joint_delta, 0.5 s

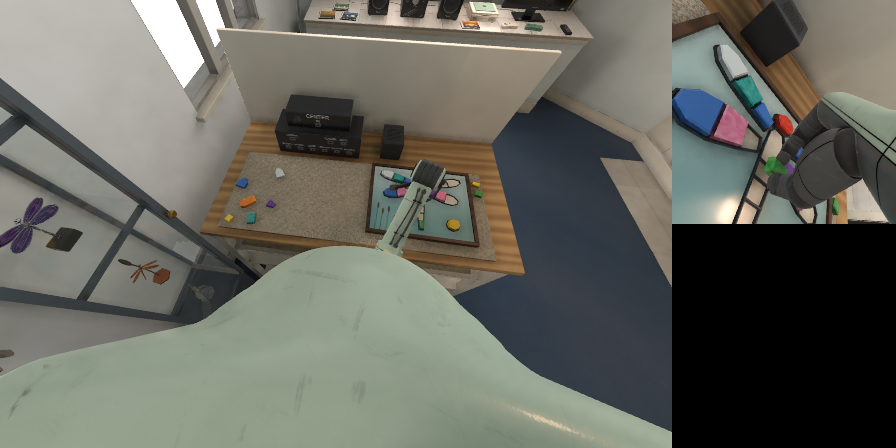R joints 24 19 105 -4 -82 -26, 630 -258 59, -3 -34 -94, 100 -9 0, 5, tips 20 40 149, 21 74 150, 9 54 76, -13 51 67. Torso joints 566. Camera 94 8 747, 47 5 -88, 12 -99 0

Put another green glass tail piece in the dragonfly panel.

R505494494513513482495t501505499i500496499m500499503r500499503
